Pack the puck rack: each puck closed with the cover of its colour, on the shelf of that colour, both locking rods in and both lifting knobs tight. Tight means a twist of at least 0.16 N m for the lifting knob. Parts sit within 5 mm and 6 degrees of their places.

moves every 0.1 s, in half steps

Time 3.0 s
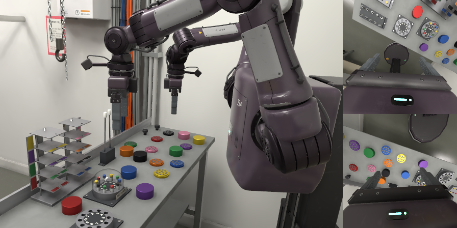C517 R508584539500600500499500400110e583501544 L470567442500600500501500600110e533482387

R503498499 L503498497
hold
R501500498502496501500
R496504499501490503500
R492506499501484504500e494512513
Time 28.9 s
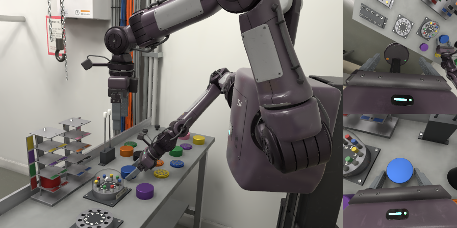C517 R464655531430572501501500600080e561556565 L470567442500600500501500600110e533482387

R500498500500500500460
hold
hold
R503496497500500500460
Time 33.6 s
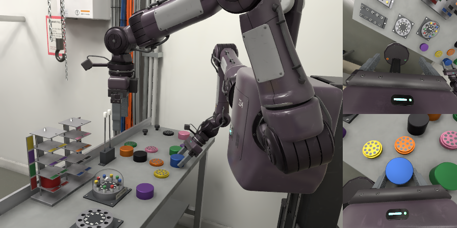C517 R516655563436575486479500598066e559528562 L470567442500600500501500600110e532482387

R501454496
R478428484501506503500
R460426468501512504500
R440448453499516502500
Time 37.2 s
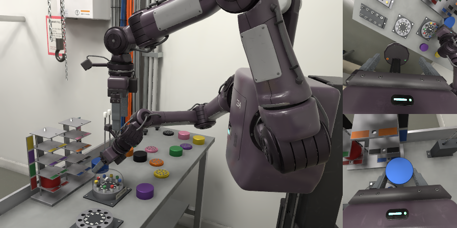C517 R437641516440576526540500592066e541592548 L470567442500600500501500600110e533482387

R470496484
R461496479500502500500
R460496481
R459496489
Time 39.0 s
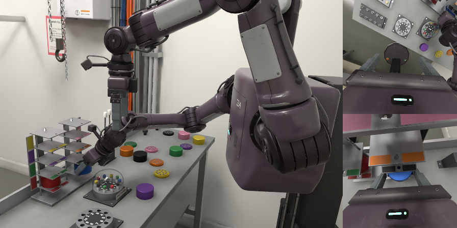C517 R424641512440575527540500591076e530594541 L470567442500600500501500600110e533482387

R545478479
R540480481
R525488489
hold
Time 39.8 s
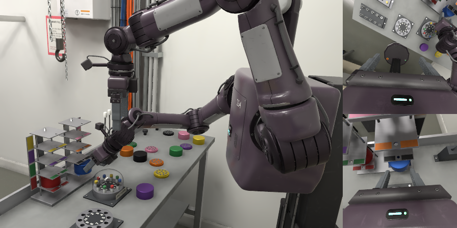C517 R430638510440575527540500591049e534596542 L470567442500600500501500600110e533482387

hold
hold
hold
R501500498
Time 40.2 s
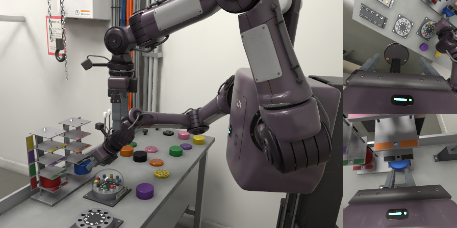C517 R430638510440575527540500591026e534596542 L470567442500600500501500600110e533482387

R491502503
R480506508
R475508511
R475508511
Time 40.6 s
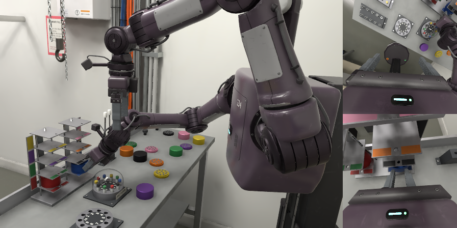C517 R426640512440575527540500591026e532595542 L470567442500600500501500600110e533482387

R476508509
R479506508
R488502504
hold
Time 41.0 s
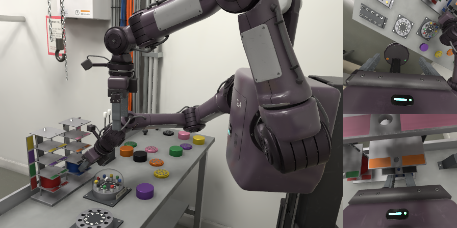C517 R422641513440575527541500591026e530594541 L470567442500600500501500600110e533482387

hold
hold
R525482487
R552468477
R573456471
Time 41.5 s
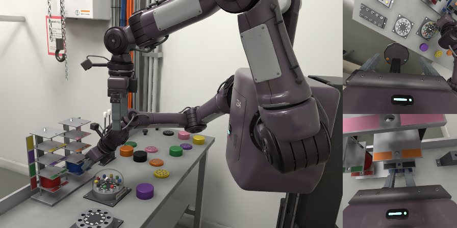C517 R425639512440575526540500592026e532595542 L470567442500600500501500600110e533482387

R583452477500498500540e532536485
R585462505502498501540e549522505
R584478538501498503540e568486541
R579488562501496503540e587442575
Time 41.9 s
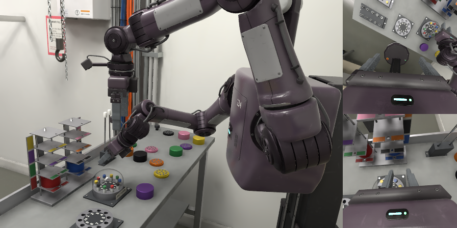C517 R445630512438574525539501592043e544597545 L470567442500600500501500600110e533482387

R572496570501494503537e592404585
R553496555501494503500
R537496535502496501500
R527498526502498501500
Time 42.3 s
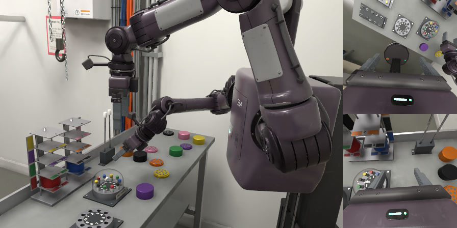C517 R457630525436573524535500594080e559577560 L470567443500600500501500600110e533482387

R525498525502498501500
R527496528501498503500
R526498523501496503500e468326513
R527500519
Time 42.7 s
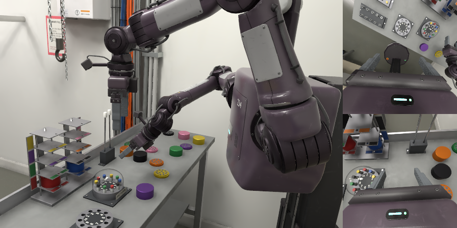C517 R462630530435572523533500594080e558548565 L470567442500600500501500600110e533482387

R526496523500498500500
R527496526500498500500
R527496528501498503500
R530498531501496503500
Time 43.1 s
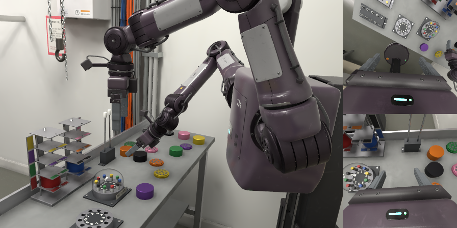C517 R467630536434572522532500595080e554526561 L470567442500600500501500600110e533482387

R546502545501496503500
R562504562501494503500
R567504571501494504500
R571506574501494504500
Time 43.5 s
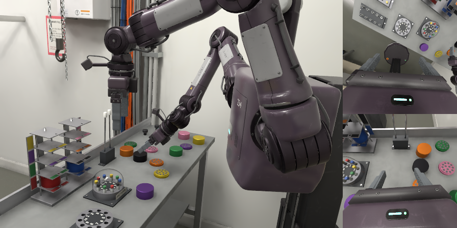C517 R477631547432571520528500596080e555513555 L470567442500600500501500600110e533482387

R571510574503494505500
R569512573503494505500
R567516572501494504500
R567516571501494504500
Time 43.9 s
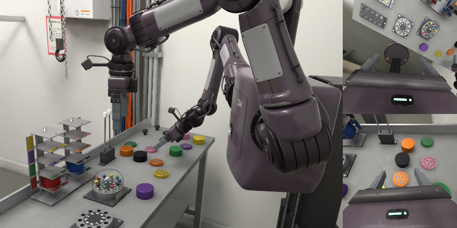C517 R494634566429568517523500597080e556512555 L470567442500600500501500600110e533482387

R570516569501494504500
R570518569501494504500
R567518571503494505500
R565518570503494505500
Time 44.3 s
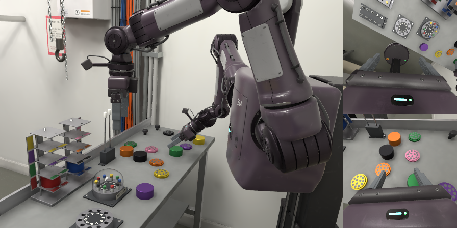C517 R509638582426566514518500598080e558519558 L470567442500600500501500600110e533482387

R558516559501494503500
R546510545501496503500
R524504523
R507500504500500500500
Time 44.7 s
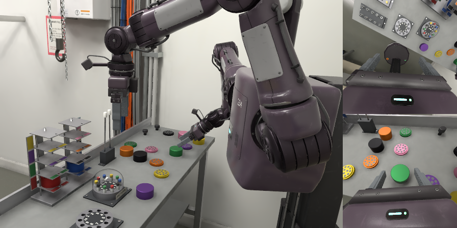C517 R518641592424564511515500599080e559527561 L470567442500600500501500600110e533482387

hold
hold
R503498499
hold
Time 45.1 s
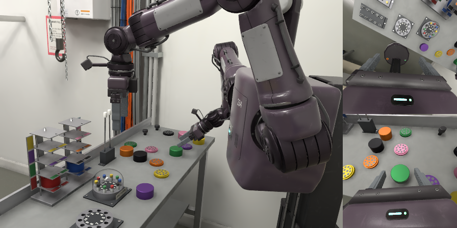C517 R518641592424564511515500599080e559527561 L470567442500600500501500600110e533482387

hold
hold
hold
R494526498
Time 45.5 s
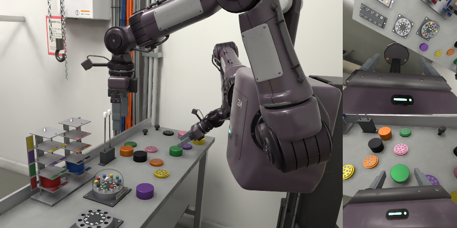C517 R518642592424564511515500599080e559527561 L470567442500600500501500600110e533482387

R487552500
R485562499
R487556500
R492532498
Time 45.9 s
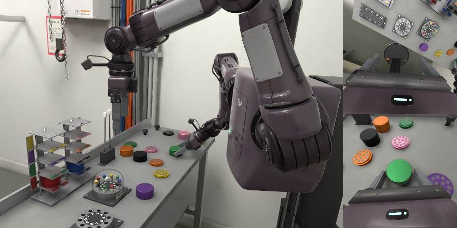C517 R515655592424564511515500599080e562538564 L470567443500600500501500600110e533482387

hold
hold
R503498499500500500460
R503498499499500502460
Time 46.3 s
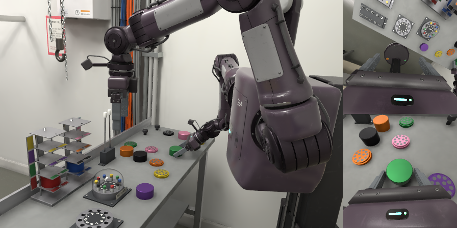C517 R515655592424564511515500599080e562539564 L470567442500600500501500600110e533482387

R503498499499500502460
hold
hold
R501498498500500500460
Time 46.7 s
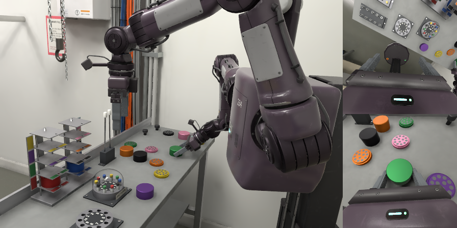C517 R515655592424564511515500599066e562539564 L470567442500600500501500600110e533482387

R501498498500500500490
R501498498502500501490
R501498498502500501490
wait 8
R501470498
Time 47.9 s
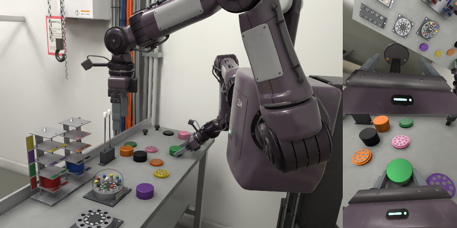C517 R514655592424564511515500599066e562539565 L470567442500600500501500600110e533482387

R494442500
R465440510500506500500
R434456516500512500500
R414476524500514500500
